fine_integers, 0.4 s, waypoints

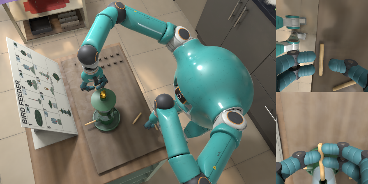R 537 -145 129, -1 2 -100, -99 -10 0, 1, tips 0 -11 130, 12 7 131, -12 8 131. L 326 86 42, -1 0 -100, 100 7 -1, 19, tips 0 18 130, 12 -17 130, -12 -18 131. Base. Camera 597 357 1019, -23 -41 -88, -93 37 7
53675,-14507,12924,-23244,20987,281,115,0,-1062,12990,1152,745,13100,-1152,782,13062,32612,8599,4249,-21360,-22919,59,1867,0,1834,12968,1152,-1726,13048,-1151,-1760,13085,0,0,0

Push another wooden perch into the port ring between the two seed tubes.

53500,-13256,12801,-23251,20984,277,0,0,-86,12382,1152,-54,12697,-1152,181,12761,32528,8530,795,-21427,-22883,54,1294,0,1434,12968,1152,-1326,13048,-1151,-1260,13085,-2,4,0
